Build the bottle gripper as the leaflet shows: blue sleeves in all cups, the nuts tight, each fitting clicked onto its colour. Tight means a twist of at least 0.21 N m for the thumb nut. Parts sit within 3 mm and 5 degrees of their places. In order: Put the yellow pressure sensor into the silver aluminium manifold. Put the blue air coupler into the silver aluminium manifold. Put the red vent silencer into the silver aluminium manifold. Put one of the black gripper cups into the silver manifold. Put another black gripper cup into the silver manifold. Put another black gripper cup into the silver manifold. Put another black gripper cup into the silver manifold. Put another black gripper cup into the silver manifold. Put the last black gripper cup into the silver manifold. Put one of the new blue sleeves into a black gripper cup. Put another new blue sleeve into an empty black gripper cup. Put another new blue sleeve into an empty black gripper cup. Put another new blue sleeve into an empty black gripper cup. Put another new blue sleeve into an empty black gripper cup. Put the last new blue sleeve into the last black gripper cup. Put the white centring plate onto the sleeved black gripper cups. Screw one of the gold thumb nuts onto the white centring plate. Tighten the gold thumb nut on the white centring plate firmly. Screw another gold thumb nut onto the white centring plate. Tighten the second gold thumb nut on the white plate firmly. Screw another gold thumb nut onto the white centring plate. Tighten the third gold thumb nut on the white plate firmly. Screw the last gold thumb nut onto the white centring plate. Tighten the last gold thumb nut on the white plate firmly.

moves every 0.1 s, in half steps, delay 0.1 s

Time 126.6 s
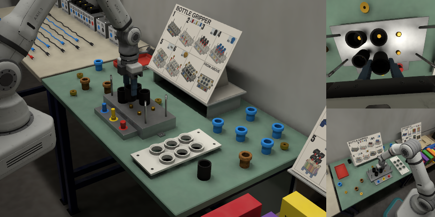C530 R470701625500600500555500417042e431566587

hold
hold
hold
R500508498
R500516498
R500524500
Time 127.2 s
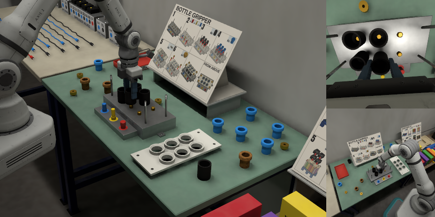C530 R470703625500600500555500417042e433567588

R500524500
R500520500
R500516500
R500508500
hold
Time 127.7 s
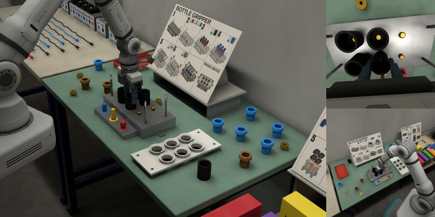C530 R470708625500600500555500417042e434570590

hold
R500504500500500500514
R500504500500500500509
hold
hold
hold
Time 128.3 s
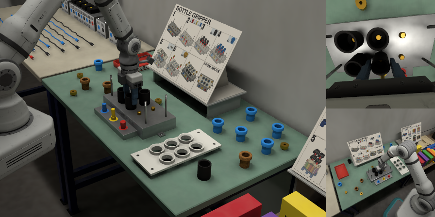C530 R470708625500600500555500417051e434570590

hold
hold
hold
R500466500
R503430495
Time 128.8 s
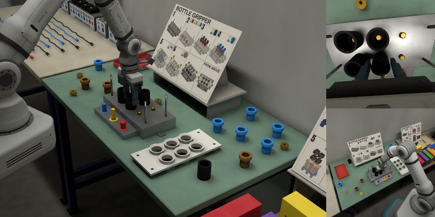C530 R470707625500600500555500417051e434569590

R518408480
R536416461500500500515
R560446441
R575476425
R582500418
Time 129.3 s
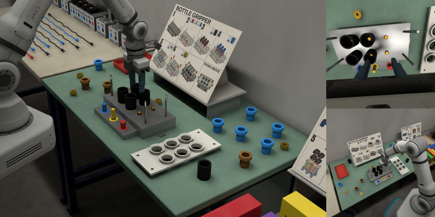C530 R481690614500600501555500417065e433560577

R581512416
R579518414
R577518413
R576518411
R574518409
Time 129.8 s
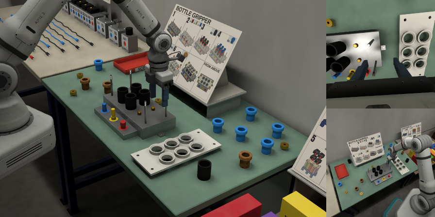C530 R501694593500600501555501417066e445565567

R569518406
R566518403
R562518402
R559518400
R557518397
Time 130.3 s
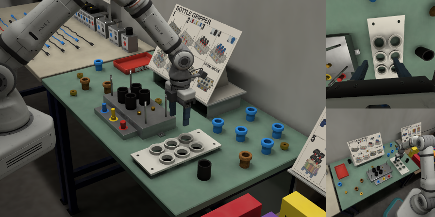C530 R518699568500600501555501417066e455571554

R552518396
R550518394
R548522397
R545532401
R540542413
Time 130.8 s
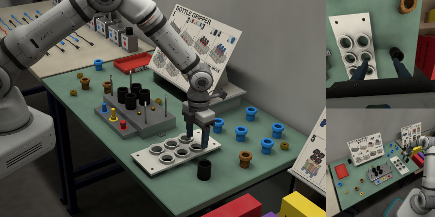C530 R530704542500600501555501417066e464580540

R527544440
R513538468
R504522491
R502508498
hold
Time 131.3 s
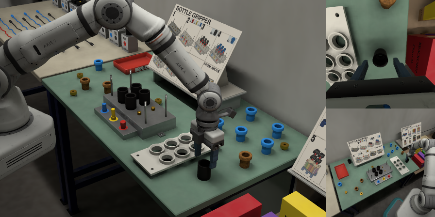C530 R534712534500600500555500417066e468587535

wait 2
R498506502500500500490
R498516502
R498530502
R502536502
R500532500
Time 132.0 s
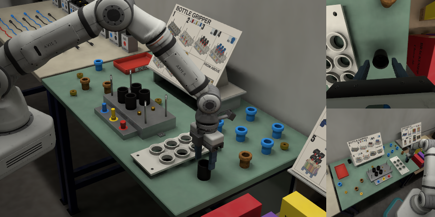C530 R534716534500600500555500417056e470590535

R500524500
hold
R500504500
R500500500
R500500500500500500460
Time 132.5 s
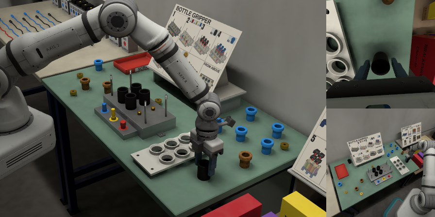C530 R534720534500600500555500417056e471593535

R500500500500500500460
R500500500500500500460
R500500500500500500460
R500498500500500500490
R500498500500500500490
R500486500500500500490
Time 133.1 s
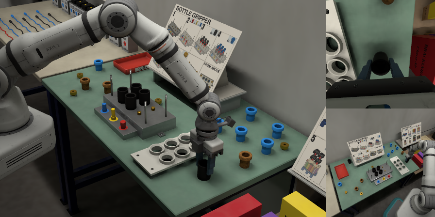C530 R534720534500600500555500417043e471593535

R500464500
R500444500
R498436500
R498450500
R500474500
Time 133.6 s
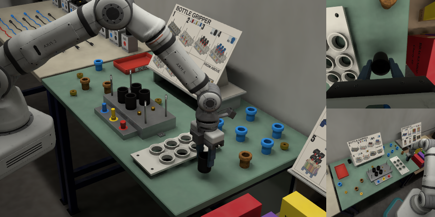C530 R534709534500600500555500417043e467585535

hold
hold
hold
R497484503
R491470512
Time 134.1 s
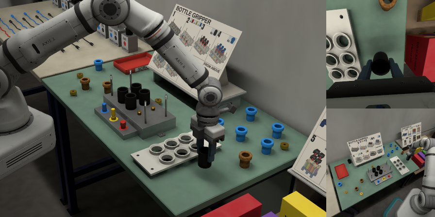C530 R534708534500600500555500417043e466584535

R475452534
R458446559
R447448576
R439458584
R438464588
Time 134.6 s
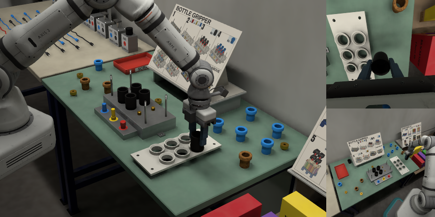C530 R525696546500600500555500417043e457571543

R436466590
R436468590
R436470590
R438468590
R438468588
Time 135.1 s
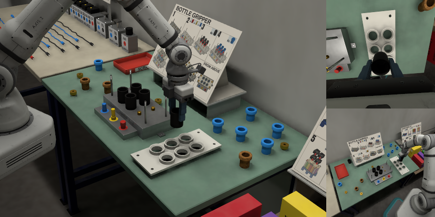C530 R509688569500600500555500417043e445561555

R436468588
R436468588
R436468590
R438470590
R436482590
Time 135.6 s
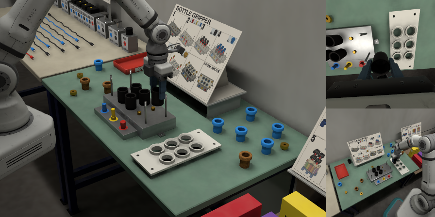C530 R493680592500600500555500417043e433555564

R438498588
R444532578
R457566563
R474592539
R488596519
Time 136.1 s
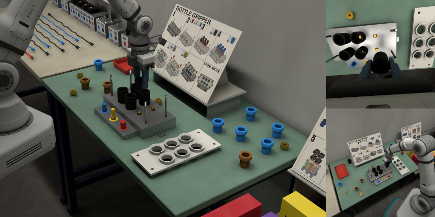C530 R479687611500600500555500417043e432559576

R495576505
R500550500
R500524498
hold
hold
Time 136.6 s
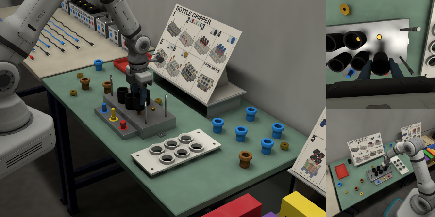C530 R478702613500600500555500417043e437566581

hold
hold
R502508500
R500516500
R500524500
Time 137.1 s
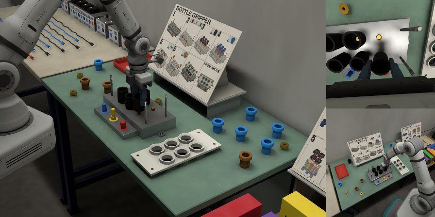C530 R479703612500600500555500417043e438567581

R500524500
R500522500
R500516500
hold
hold
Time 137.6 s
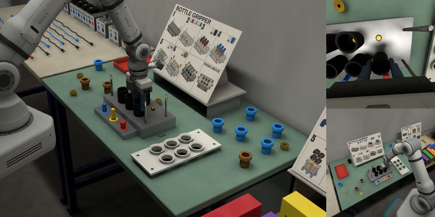C530 R479708612500600500555500417043e440569583

R500502500500500500514
R500502500500500500508
hold
hold
hold
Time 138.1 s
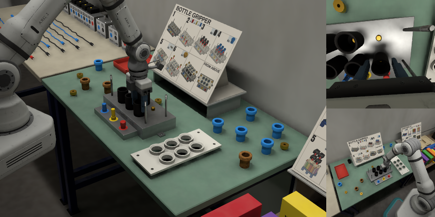C530 R479708613500600500555500417051e440570583

hold
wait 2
R500464498
R496430501
R481406517
R461410536500500500515
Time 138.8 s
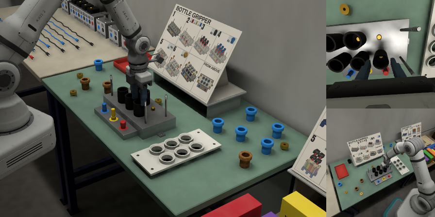C530 R477697613500600500555500417051e434563579

R443424556
R429442567
R424458573
R426470570
R445492554
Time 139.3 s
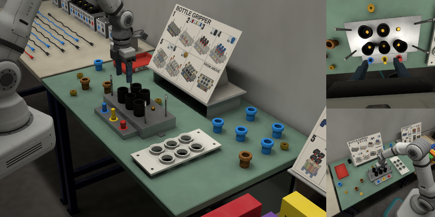C530 R460683630501600500555500417066e419555582

R468508532
R489512513500500502500
R497506503
hold
hold
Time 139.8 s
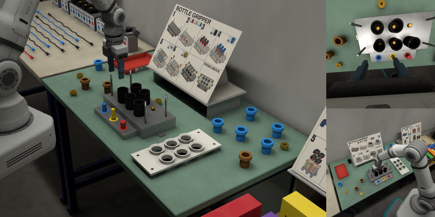C530 R456684634500600500555500417066e418556584

hold
B502500500
B507500500
B514500500
B522500500
B529500500
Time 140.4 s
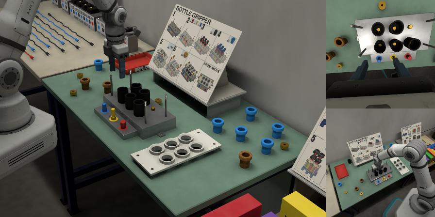C530 R458684637500600500555500417066e421556589

B535500500
B540500500
B545500500
B548500499
B549500499
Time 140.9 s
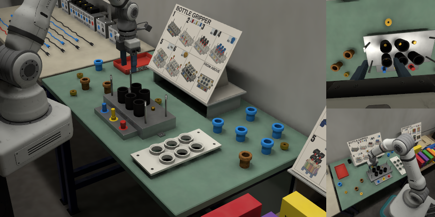C530 R470684652500600500555500417066e433556605

B549500499
B549500499
B546500499
B542500499
B537500499
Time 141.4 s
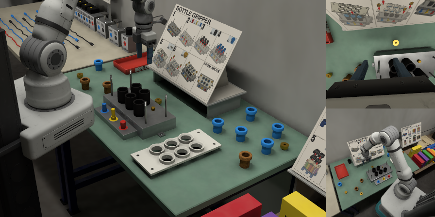C530 R485684672500600500555500417066e447556624

B531500499
B524500499
B516500499
B508500499
hold
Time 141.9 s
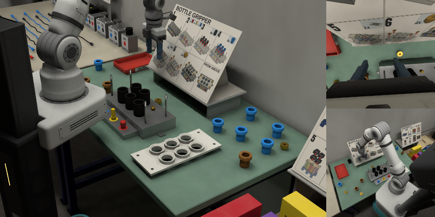C530 R492684682500600500555500417066e454556633

hold
hold
hold
R494490508502510498500 B500500500
R484486520502526498500
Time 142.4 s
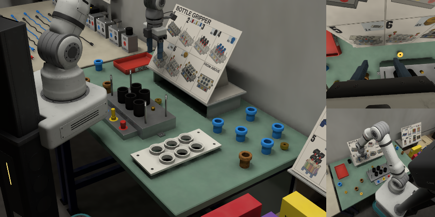C530 R492684682500600500555500416066e453556633

R466496547503546493500
R450516571504564491500
R441534583503576487500
R443544585501580487500
R453550589499582488500
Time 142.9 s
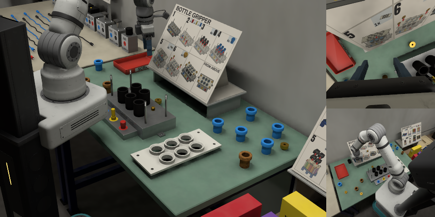C530 R482687697508600500509500400066e446560644

R465554590499582488500
R488558591497582488500
R512556590495578489500
R547544582496560491500
R576530571499536494500
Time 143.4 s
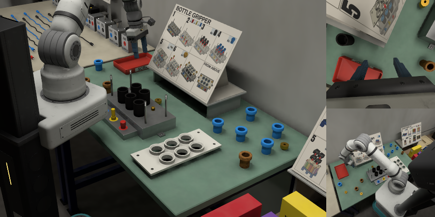C530 R478701720515598488443499418066e446581664

R597516556502516498500
R603510546
R602516540
R594526534
R565534522
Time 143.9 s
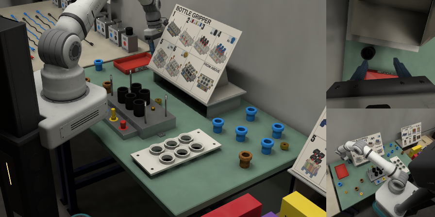C530 R502706733515598486434500425066e459602670

R533534511
R509520504
hold
hold
hold
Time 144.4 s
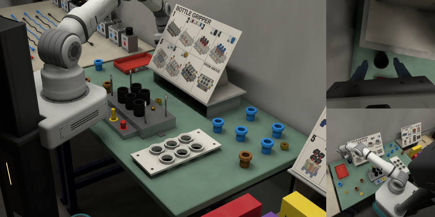C530 R508711736515598487434500425066e461608671

hold
R500508498500500500490
R499518496
R499532496
R500538500
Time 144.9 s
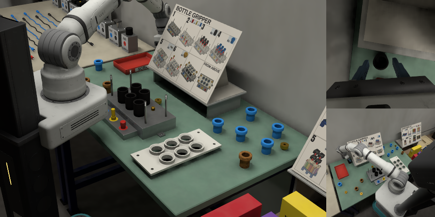C530 R508714735515598487434500425056e462610671

R500536500
R500526500
hold
R500504500
hold
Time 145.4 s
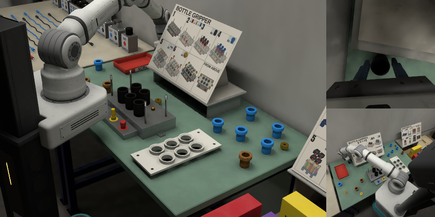C530 R508720735515598487434500425056e462614672

R500500500500500500460
R500498500500500500460
R500498500500500500460
R500498500500500500460
R500500498500500500460
R500500498500500500490
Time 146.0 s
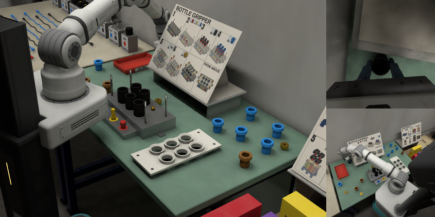C530 R508720735515598487434500425043e462614672

R500486498500500500490
R500464500500500500490
R500442500
R498436498
R498450500
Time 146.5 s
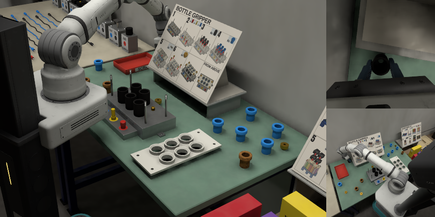C530 R508713735516598487434500425043e461608671

R500474500
hold
hold
hold
R500484500
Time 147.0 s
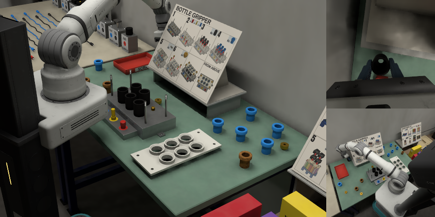C530 R508708735515598486434500425043e461606670

R500464500
R498430500
R495408497
R487392495
R471394488
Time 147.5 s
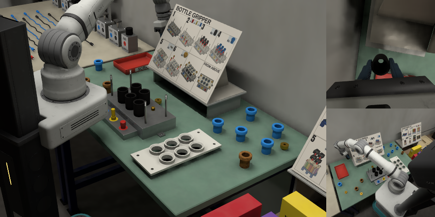C530 R507690735516598487434500425043e459595667

R446408479
R423430470
R407460462
R403484450498502500500
R413500432498506500500
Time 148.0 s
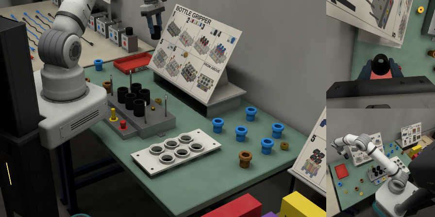C530 R488676727516598487434500425043e447574658

R431504415498510500500
R460506398500518502500
R483508389500528502500
R502510385500532500500
R513510384498534500500
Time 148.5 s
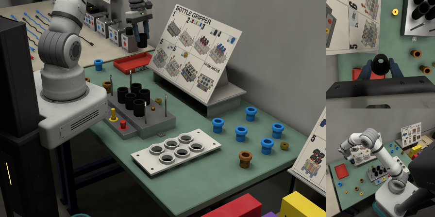C530 R479677701513598484422500438043e443560645

R517510387498532500500
R517510387498532500500
R517510387500532500500
R517510385500534500500
R517510385498534500500
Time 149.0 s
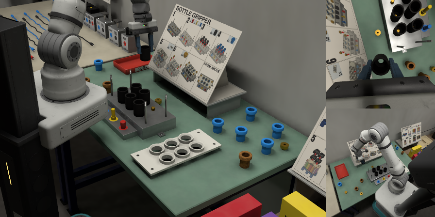C530 R483680672507598481407500463043e446552632

R517510387498532500500
R517510387500532500500
R517510387500532498500
R517510387498532498500
R516514390498532500500
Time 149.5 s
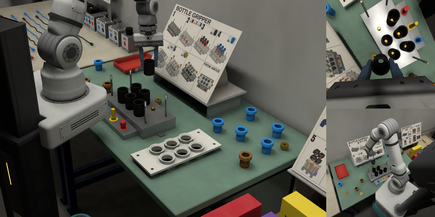C530 R488683644502598480400500491043e450548619

R516524392498532500500
R515536396498532500500
R512558419498530500500
R508576447500524498500
R505570476500514498500
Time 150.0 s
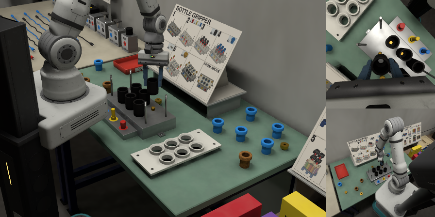C530 R491695621496598480402499517043e462552614

R501550494
R500524500
hold
hold
hold
R498508500
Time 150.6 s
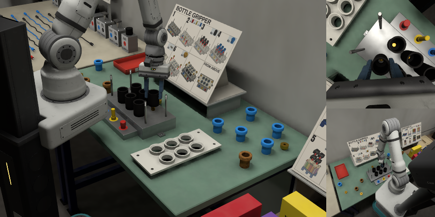C530 R492702620496598480402500519043e468556617

R496516501
R496522501
R498522500
R500520500
R500518500
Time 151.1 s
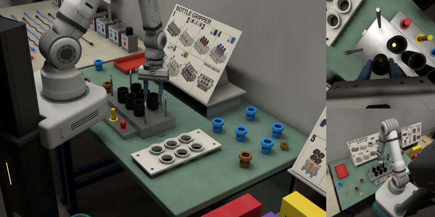C530 R491706620496598480402500519043e472559619

hold
hold
R500502500
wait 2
R500502500500500500515
R500502500500500500508
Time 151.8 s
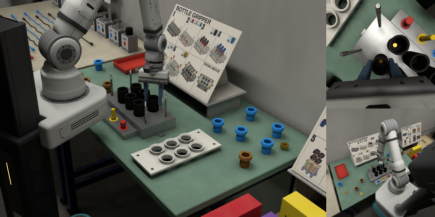C530 R491708620496598480402500519043e472560620

hold
hold
hold
hold
R500464500
R503432497500494500500
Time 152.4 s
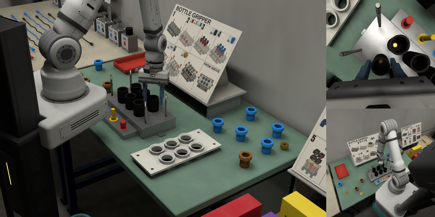C530 R491708620496598480402500519051e471559619

R521418483504466499500
R541432464506434501515
R564460447506416501500
R572488438507414503500
R576506436507414503500
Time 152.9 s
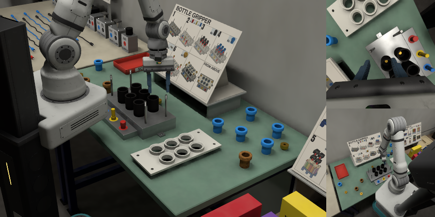C530 R500692613504599484403500474064e463550605

R576514438505416503500
R575518444505418503500
R575520452505420505500
R579520461503420505500
R586522470503418505500
